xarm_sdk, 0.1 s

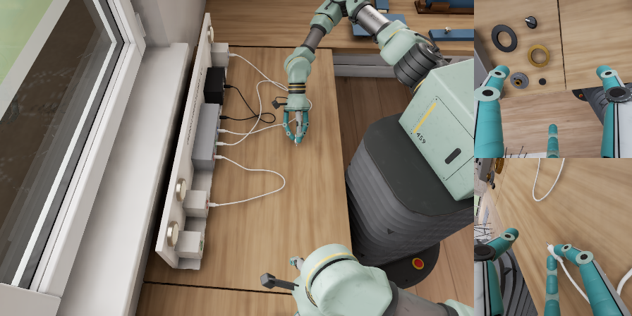R 346 -284 750, 22 70 -68, -20 -65 -73, 46, tips 0 -68 147, 9 5 148, -14 6 149. L 562 244 990, 0 0 -100, 0 -100 0, 142, tips 0 82 147, 71 -41 147, -71 -41 147. Base. Camera 696 286 1690, -11 -50 -86, -96 29 -4
right.set_servo_cartesian([345.8, -283.8, 750.0, -133.0, -0.1, -17.5])
right.set_gripper_position(274)
right.move_thumb(0.0, -68.1, 146.7)
right.move_index(8.8, 5.0, 148.0)
right.move_middle(-13.5, 5.5, 148.7)
left.set_servo_cartesian([561.8, 243.8, 990.1, -180.0, 0.1, 0.1])
left.set_gripper_position(850)
left.move_thumb(0.0, 82.0, 146.6)
left.move_index(71.1, -41.0, 146.5)
left.move_middle(-71.1, -41.1, 146.5)
base.move(0.0, 0.0, 0.0)

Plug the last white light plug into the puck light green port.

right.set_servo_cartesian([346.4, -280.6, 750.8, -133.1, -0.1, -17.6])
right.set_gripper_position(181)
right.move_thumb(0.0, -68.0, 146.7)
right.move_index(-1.7, 3.4, 143.1)
right.move_middle(-4.5, 5.5, 145.5)
left.set_servo_cartesian([562.6, 247.2, 988.9, -180.2, 0.2, 0.0])
base.move(11.6, 30.0, 0.0)
